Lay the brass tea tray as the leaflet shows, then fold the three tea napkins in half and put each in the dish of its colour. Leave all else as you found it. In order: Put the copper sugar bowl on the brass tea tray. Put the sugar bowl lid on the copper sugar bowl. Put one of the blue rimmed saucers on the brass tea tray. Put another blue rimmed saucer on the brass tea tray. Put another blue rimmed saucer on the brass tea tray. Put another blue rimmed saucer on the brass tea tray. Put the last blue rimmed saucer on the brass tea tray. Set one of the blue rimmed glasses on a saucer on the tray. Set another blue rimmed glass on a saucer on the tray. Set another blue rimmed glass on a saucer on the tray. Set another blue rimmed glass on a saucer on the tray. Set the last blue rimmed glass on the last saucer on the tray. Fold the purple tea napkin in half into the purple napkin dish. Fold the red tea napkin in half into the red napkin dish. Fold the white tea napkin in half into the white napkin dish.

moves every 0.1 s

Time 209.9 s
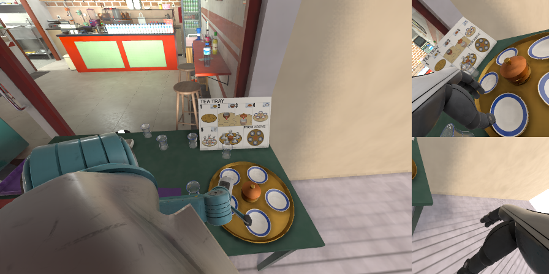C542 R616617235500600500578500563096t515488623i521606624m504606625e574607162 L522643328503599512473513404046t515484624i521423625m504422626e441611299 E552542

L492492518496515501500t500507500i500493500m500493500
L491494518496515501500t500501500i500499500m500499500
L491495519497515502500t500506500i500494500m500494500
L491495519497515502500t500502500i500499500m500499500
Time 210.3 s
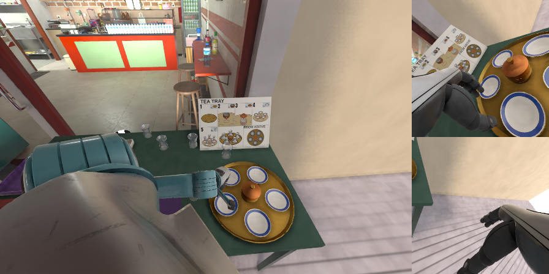C542 R616617235500600500578500563096t515488623i521606624m504606625e574607162 L518641336502600507453507412055t515488625i522418625m504418626e432602311 E552542

L491495518496515502500t500507500i500493500m500493500
L490495518496515502500t500502500i500498500m500498500
L487496515497515502500t500507500i500493500m500493500
L484497510498515501500t500502500i500498500m500498500
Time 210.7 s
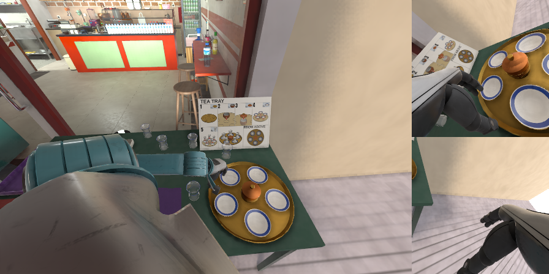C542 R616617235500600500578500563096t515488623i521606624m504606625e574607162 L514639342500600501435501424065t515493625i522413626m504413626e424589322 E552542

L480499504499515500500t500508500i500493500m500493500e476454518
L476499499499515500500t500503500i500497500m500497500e477450514
L474500495499516500500t500506500i500494500m500494500
L474500494500516500500
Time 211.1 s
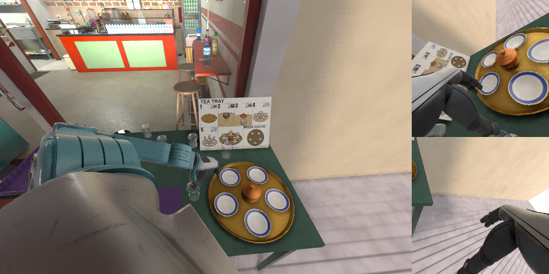C542 R616617235500600500578500563096t515488623i521606624m504606625e574607162 L504638342500600500420500441077t515499625i522407626m504407626e414569327 E552542

L475501493500515500500t500505500i499496500m500495500e482470494
L476501493500514501500i499497500e482480487
L477501495500512501500e483488483
L479502496500509500500i500499500e485494480
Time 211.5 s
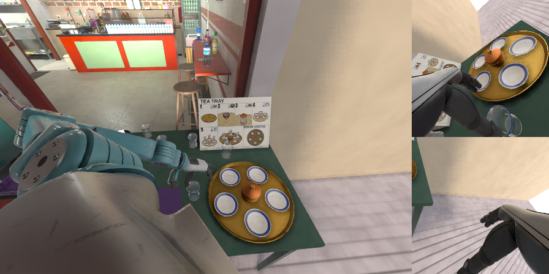C542 R616617235500600500578500563096t515488623i521606624m504606625e574607162 L495638340500600500409500458087t515504625i521402626m504402626e407559323 E552542

L482505497500505500500e487501479
L486506497e490505481
L492504497500501501500e495505488
L497502499
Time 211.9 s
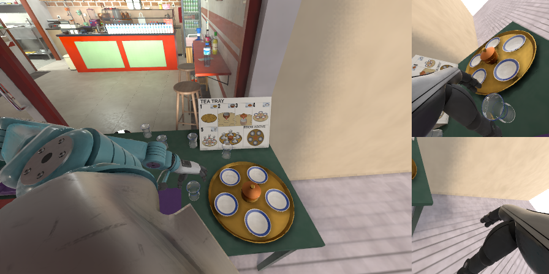C542 R616617235500600500578500563096t515488623i521606624m504606625e574607162 L489640338500600500407500463087t515504625i521402626m504402626e403560315 E552542

hold
hold
hold
L500504499t500499500
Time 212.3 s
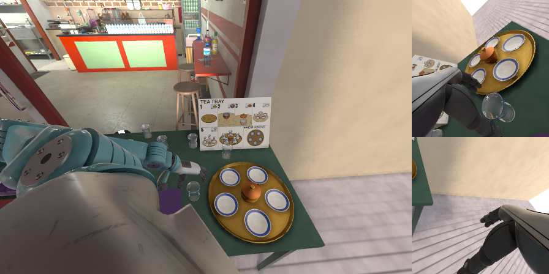C542 R616618235500600500578500563096t515488623i521606624m504606625e574607162 L489641338500600500407500463087t515504625i521402626m504402626e403561315 E552542

L500510499t500495501i500503501m500501500e501510496
L501514499t501500500i500499500m500499500e501517493
L501515499t500497500i500502500m500501499e501519491
L501514499t500501499i500499499e502515493
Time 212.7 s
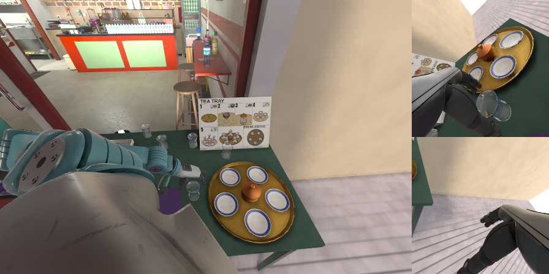C542 R616617235500600500578500563096t515488623i521606624m504606625e574607162 L489646338499600500407500463084t515502625i521403626m504403625e403566313 E552542

L501512499t500498499i500503499m500504499e502510496
L501510499t500499500i500499500m500501500
L500508500t500494501i500504501m500503501
L500504500t500499500i500502500m500501500
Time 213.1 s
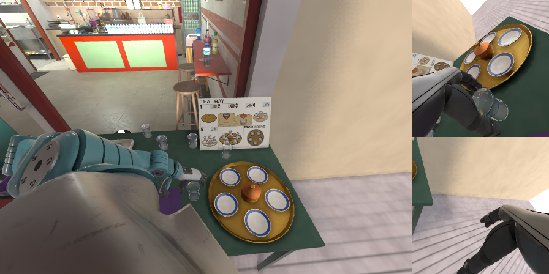C542 R616617235500600500578500563096t515488623i521606624m504606625e574607162 L489650338500600500407500463078t515499625i521405626m504405625e404570312 E552542

Lm500501500
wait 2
Lt500501500
Lt500495500i500505500m500505500
hold
